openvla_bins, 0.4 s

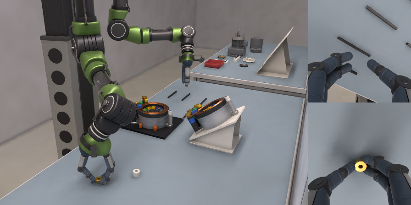R -169 227 883, 0 92 38, 100 -3 8, 11, tips 0 -15 145, 12 14 146, -12 13 147. L 163 -105 1488, 0 92 38, -3 38 -92, 26, tips 0 22 146, 12 -21 147, -12 -21 147. Base. Camera 1365, 0 -92 -38

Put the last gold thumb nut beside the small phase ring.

129 119 124 128 130 129 0 128 128 128 128 128 128 128 128 128 128 128 128 128 128 128 52 128 128 128 128 128 128 128 128 128 128 128 128
